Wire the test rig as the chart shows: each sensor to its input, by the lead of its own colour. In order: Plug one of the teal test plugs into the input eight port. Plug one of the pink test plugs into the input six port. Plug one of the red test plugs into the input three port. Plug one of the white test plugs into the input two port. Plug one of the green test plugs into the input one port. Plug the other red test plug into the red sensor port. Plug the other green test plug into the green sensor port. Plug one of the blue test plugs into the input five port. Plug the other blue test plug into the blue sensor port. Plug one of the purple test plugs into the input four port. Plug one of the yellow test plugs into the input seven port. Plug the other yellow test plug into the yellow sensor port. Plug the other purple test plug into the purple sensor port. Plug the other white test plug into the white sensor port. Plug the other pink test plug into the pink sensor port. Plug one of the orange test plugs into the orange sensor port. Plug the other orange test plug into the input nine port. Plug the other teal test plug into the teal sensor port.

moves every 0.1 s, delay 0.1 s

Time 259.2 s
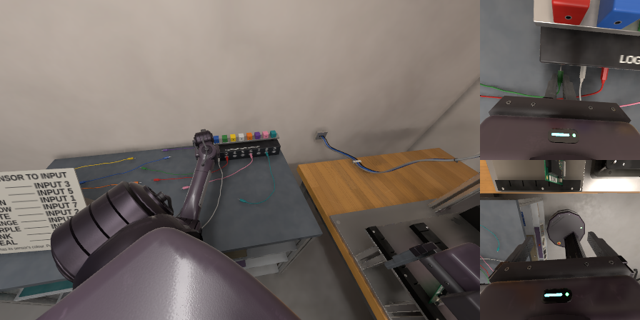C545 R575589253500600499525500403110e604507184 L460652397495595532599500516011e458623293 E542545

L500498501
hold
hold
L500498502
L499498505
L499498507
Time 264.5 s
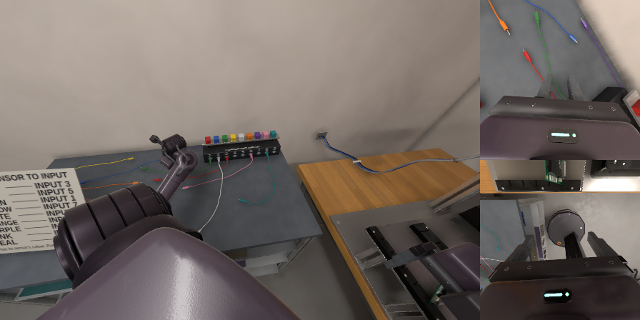C545 R575589253500600499525500403110e605507184 L418637381461583539547482586030e423615283 E542545

L477502489494486497500
L478501489494485496500
L478501489494485496500e494492507
L478502489494486495500
L478503490495486495500
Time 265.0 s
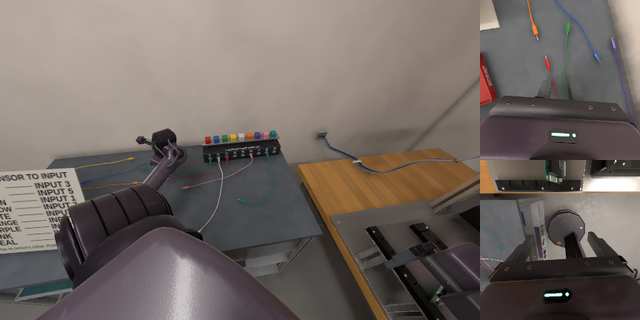C545 R575589253500600499525500403110e605507184 L406639375458589517520491597030e415608288 E542545

L480504491495486495500
L486509493496487496500e505503506
L493514495497490496500e509507504
L497513496498493497500e508505504
L499508497499496498500
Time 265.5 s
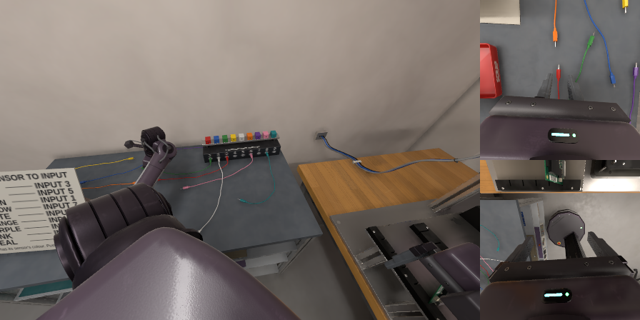C545 R575589253500600499525500403110e605507184 L397644372464593499496499600030e417609290 E542545

L501504498500498499500
hold
L500499499
hold
hold
L500501499500500501500
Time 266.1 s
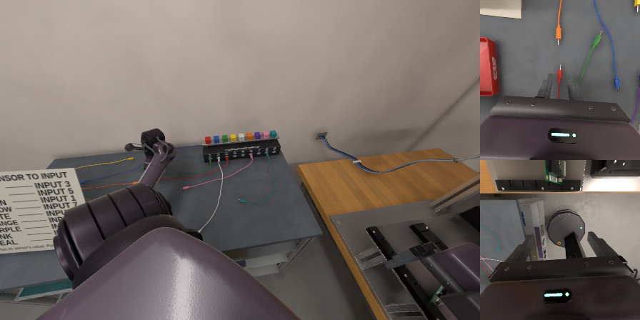C545 R575589253500600499525500403110e605507184 L397646371466594497491500600030e419610291 E542545

L500504499500500502500
L500507499500500503500
L500511500500500503500
L500515500500500504500
L499517499500500504500
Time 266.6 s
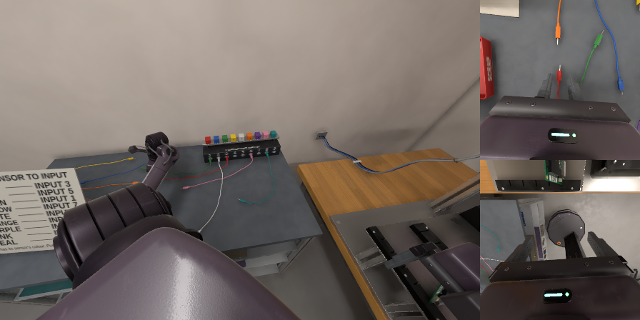C545 R575589253500600499525500403110e605507184 L396651372462592497491500600030e420610291 E542545

L499515499
L500512498
L501508498
L500504499
hold
